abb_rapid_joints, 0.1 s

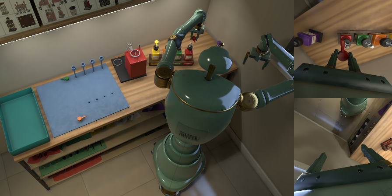R joints 125 57 -94 115 -112 127 -166, 397 -261 1186, 0 0 -100, 0 100 0, 110. L joints 91 8 -67 37 112 -125 77, 638 160 1050, -1 1 -100, -13 99 1, 30. Torso joints 355. Base. Camera -888 70 2451, 53 15 -83, 32 -95 4
T_ROB_R: MoveAbsJ [124.8,56.9,-94.3,114.5,-112.3,126.7,-165.6], vmax, fine, tool0;
T_ROB_R: g_MoveTo 110.0;
T_ROB_L: MoveAbsJ [91.4,8.4,-67.0,37.3,112.5,-124.5,77.0], vmax, fine, tool0;
T_ROB_L: g_MoveTo 30.3;
Set_torso [355.3];
Set_base [0.0,0.0,0.0];

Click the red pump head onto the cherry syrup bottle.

T_ROB_R: MoveAbsJ [124.8,56.8,-94.3,114.5,-112.3,126.7,-165.5], vmax, fine, tool0;
T_ROB_L: MoveAbsJ [89.8,11.9,-67.0,43.7,113.6,-124.9,80.3], vmax, fine, tool0;
T_ROB_L: g_MoveTo 0.3;
Set_base [0.1,-0.1,0.0];
